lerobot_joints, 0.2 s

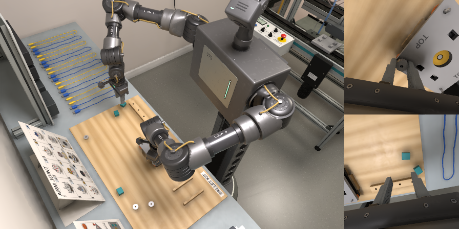R joints 96 51 -123 119 -63 -10 -34, 420 -353 157, 1 0 -100, 14 -99 0, 42. L joints 76 -1 -112 96 -70 -16 128, 395 13 67, 0 0 -100, -85 -53 0, 25. Torso joints 906. Base. Camera 715 571 1250, -35 -51 -79, -87 49 7
{"right_j1.pos": 96.0, "right_j2.pos": 51.0, "right_j3.pos": -122.9, "right_j4.pos": 118.5, "right_j5.pos": -63.1, "right_j6.pos": -10.1, "right_j7.pos": -33.9, "right_grip.pos": 38, "left_j1.pos": 75.7, "left_j2.pos": -0.7, "left_j3.pos": -112.0, "left_j4.pos": 95.8, "left_j5.pos": -69.7, "left_j6.pos": -16.5, "left_j7.pos": 128.2, "left_grip.pos": 23, "t1.pos": 905.7, "forward.pos": 0.0, "left.pos": 0.0, "turn_left.pos": 0.0}

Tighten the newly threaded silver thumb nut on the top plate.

{"right_j1.pos": 96.0, "right_j2.pos": 51.0, "right_j3.pos": -122.9, "right_j4.pos": 118.5, "right_j5.pos": -63.1, "right_j6.pos": -10.0, "right_j7.pos": -33.9, "right_grip.pos": 38, "left_j1.pos": 78.3, "left_j2.pos": -1.9, "left_j3.pos": -116.2, "left_j4.pos": 96.4, "left_j5.pos": -65.6, "left_j6.pos": -14.5, "left_j7.pos": 100.5, "left_grip.pos": 0, "t1.pos": 905.4, "forward.pos": 0.0, "left.pos": 0.0, "turn_left.pos": 0.0}
